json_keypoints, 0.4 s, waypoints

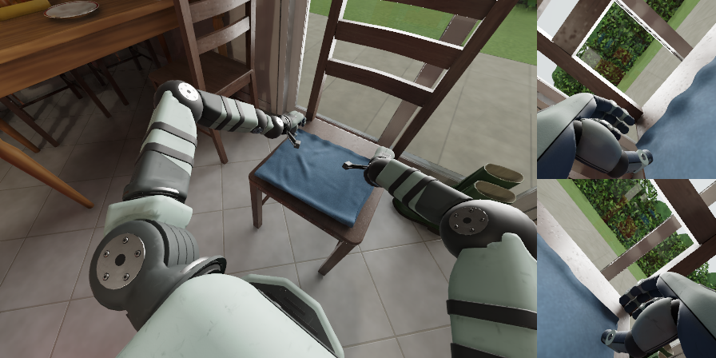R 706 14 492, 42 0 -91, 91 2 42, 36, tips 12 15 104, 17 64 105, 3 62 105, -10 62 102. L 685 317 501, 43 0 -90, -90 0 -43, 35, tips 13 -15 104, 18 -63 105, 4 -62 105, -11 -61 102. Camera 113 44 1050, 46 34 -82, 59 -81 0
{"right": {"points": [655.4, 13.3, 601.3, 680.6, 13.3, 480.7, 731.1, 14.2, 504.1], "thumb": [12.0, 14.7, 103.9], "index": [17.1, 63.6, 104.8], "middle": [3.4, 62.2, 105.1], "ring": [-10.3, 61.6, 102.4]}, "left": {"points": [633.1, 317.1, 609.8, 659.9, 316.9, 489.6, 709.6, 317.0, 513.3], "thumb": [13.4, -14.7, 104.2], "index": [17.8, -63.1, 104.8], "middle": [3.7, -61.6, 105.2], "ring": [-10.6, -61.3, 102.2]}}

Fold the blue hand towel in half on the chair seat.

{"right": {"points": [634.7, -6.3, 672.8, 661.4, -6.3, 552.9, 708.9, -5.4, 574.9], "thumb": [12.2, 16.1, 104.3], "index": [17.2, 61.4, 105.3], "middle": [3.1, 61.7, 105.4], "ring": [-10.1, 61.9, 102.3]}, "left": {"points": [611.8, 336.6, 681.4, 639.9, 336.4, 561.8, 687.1, 336.6, 584.3], "thumb": [13.1, -16.1, 104.5], "index": [17.7, -61.8, 105.3], "middle": [3.6, -61.5, 105.1], "ring": [-10.5, -61.5, 102.0]}}
